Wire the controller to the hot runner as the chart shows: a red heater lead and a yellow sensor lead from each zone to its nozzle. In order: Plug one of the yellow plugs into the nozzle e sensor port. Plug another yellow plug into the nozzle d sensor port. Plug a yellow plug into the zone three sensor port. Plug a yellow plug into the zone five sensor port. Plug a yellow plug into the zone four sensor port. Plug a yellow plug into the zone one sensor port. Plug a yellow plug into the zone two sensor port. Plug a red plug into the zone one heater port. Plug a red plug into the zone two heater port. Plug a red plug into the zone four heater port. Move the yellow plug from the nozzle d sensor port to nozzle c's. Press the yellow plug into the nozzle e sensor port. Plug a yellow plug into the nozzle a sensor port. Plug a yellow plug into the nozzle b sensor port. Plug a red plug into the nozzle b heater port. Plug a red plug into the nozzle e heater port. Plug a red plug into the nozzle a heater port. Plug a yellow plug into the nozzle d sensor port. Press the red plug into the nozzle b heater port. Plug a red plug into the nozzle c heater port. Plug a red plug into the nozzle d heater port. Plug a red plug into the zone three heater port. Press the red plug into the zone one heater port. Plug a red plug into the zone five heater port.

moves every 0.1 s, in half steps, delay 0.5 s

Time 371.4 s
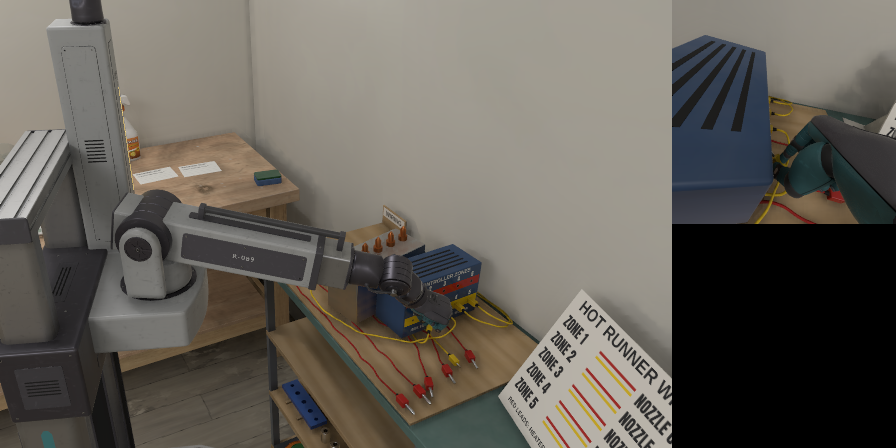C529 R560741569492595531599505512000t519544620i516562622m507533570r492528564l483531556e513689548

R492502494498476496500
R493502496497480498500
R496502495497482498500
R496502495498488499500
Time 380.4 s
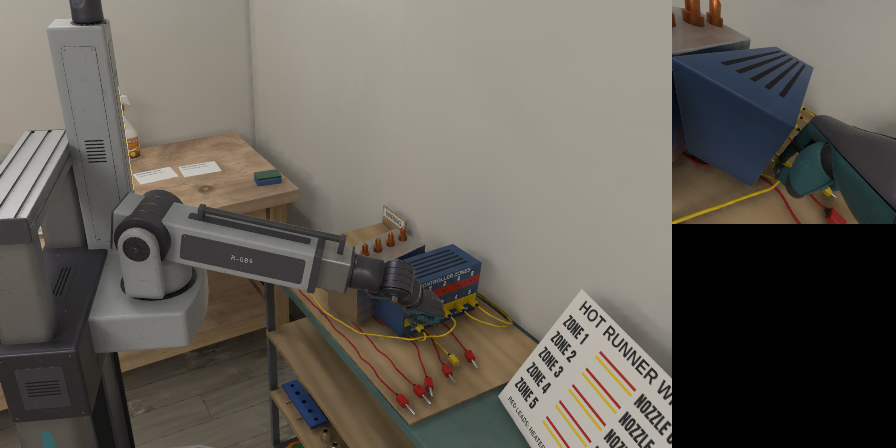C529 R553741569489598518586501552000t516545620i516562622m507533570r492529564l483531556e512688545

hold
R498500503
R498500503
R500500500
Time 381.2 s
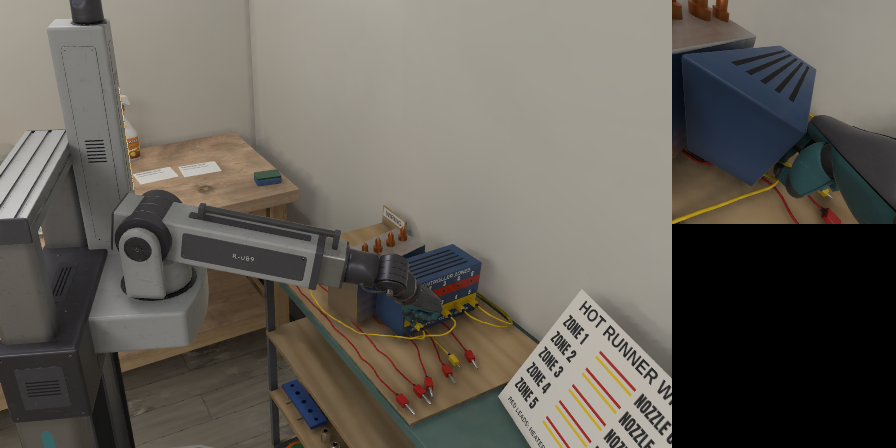C529 R552741569492599513586500551000t516545620i516562622m507533570r492529564l483531556e510687547

hold
R500500500
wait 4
Rt505522488i505475492
Rt500502499i500498499r500500499
Rt500499500i500501500r500501500l501500500
Rr499500500l499500500
Rt501500499i500501500r499500500l499500500
Rt501500500r500500499l500500501
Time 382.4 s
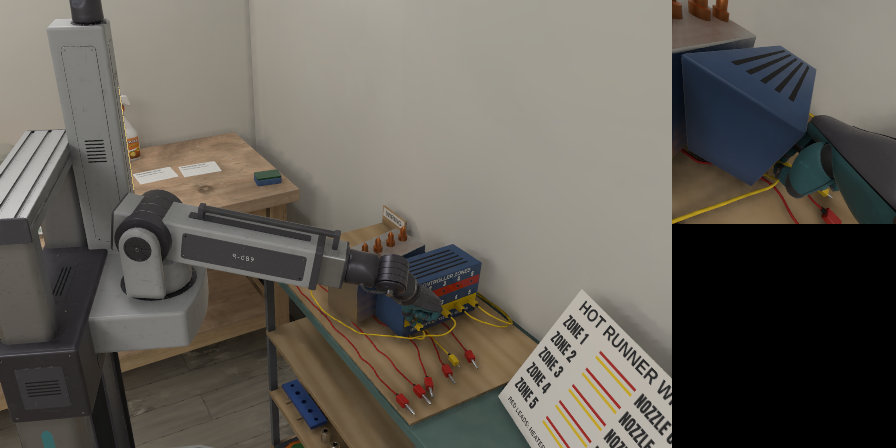C529 R552741569492599513586500551000t516545620i516562622m507533570r492529564l483531556e510687547

Rt501496499i500503500l501500500
Rt500488501i500506500m500501507r500500506l501500506
Rt499487501i500507500m500501506r499501506l501499507
Rt499490502i500503500m499502511l500501507
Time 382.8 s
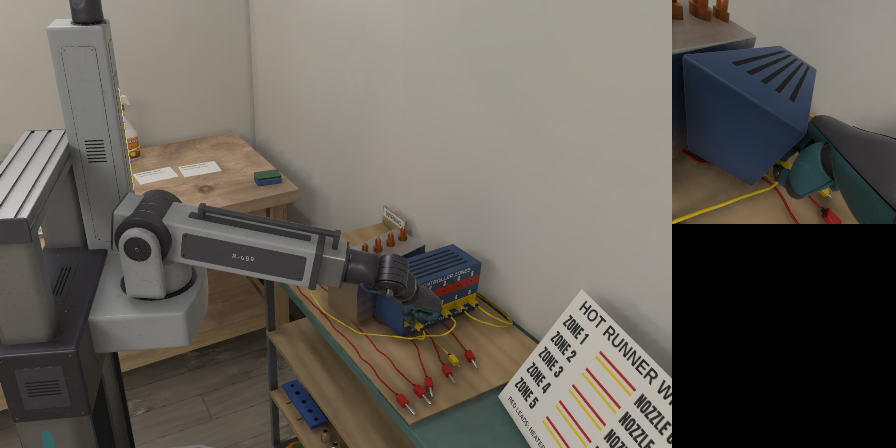C529 R552741569492599513586500551000t516543621i515565623m507533570r493529564l483531556e510687547

Ri500499500m500501505r500500503l500501505
R503500499i500497500m500500507r500501503
Ri500497500m500501506r500501503l500501507
Ri500497500r499501503l500501506
Rm499502504r499501503l500501505
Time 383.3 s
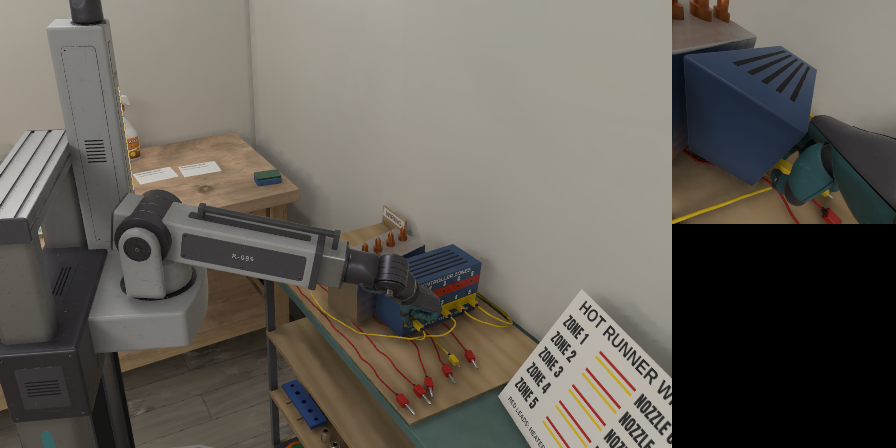C529 R552741569492599513586500551004t516533621i515570623m507533575r492529568l483530560e510687547

Rr500501502
Ri500498500m500501501r500500502
hold
R504500498503500502500
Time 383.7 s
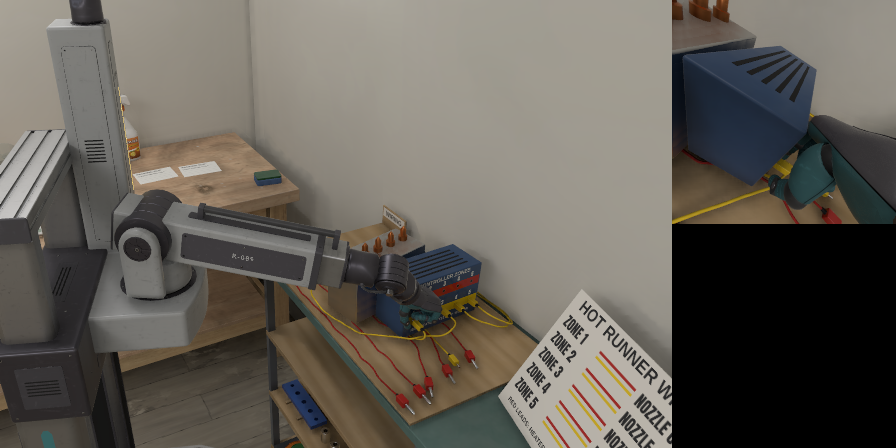C529 R552741569492599513586500551008t515529622i515569623m507534583r492530573l482531565e510687547

R508502496510498507500i500498500
R509504494516498508500
R510504492518498510500
R510504492517498511500
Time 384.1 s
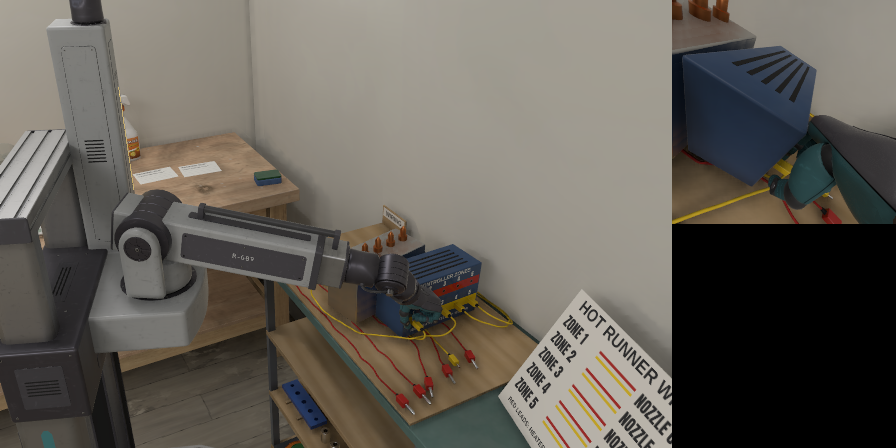C529 R552741569492599513586500551009t515528622i515568623m506536587r491532577l482532570e510687547

R512506493517496511500
R511504495515498510500
hold
R501502498502500501500
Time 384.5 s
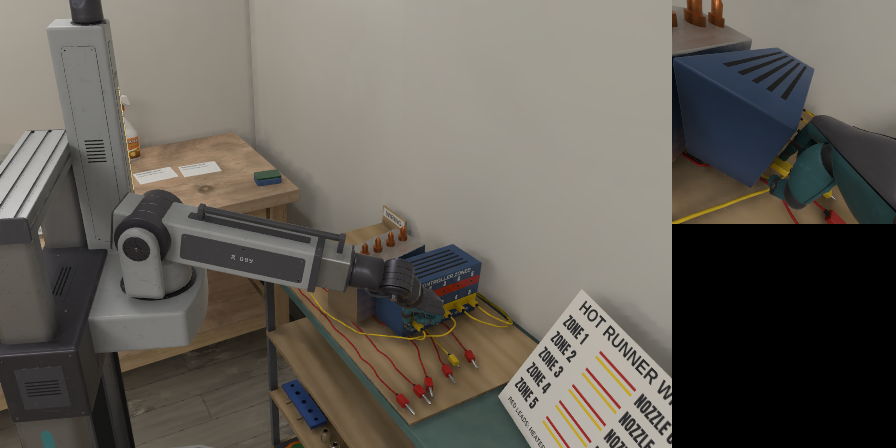C529 R553741569488597519585500552008t515528622i515567623m506536587r491531578l482532570e513689544

hold
hold
Rt499503500i500496500
Rt500505500i501495499
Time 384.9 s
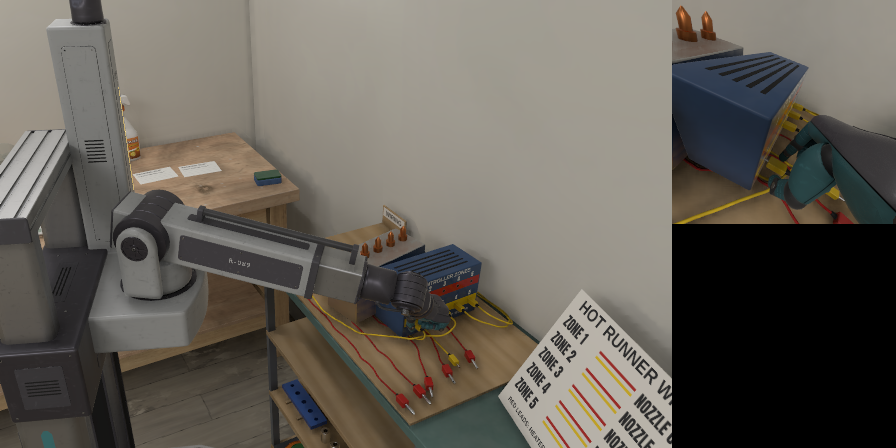C529 R555742568480593531584500554008t515528622i515566623m506536587r491531578l482532570e519691538

Ri501495499
Rt500505500i500497499
Rt500504500i499507501
Rt500504500
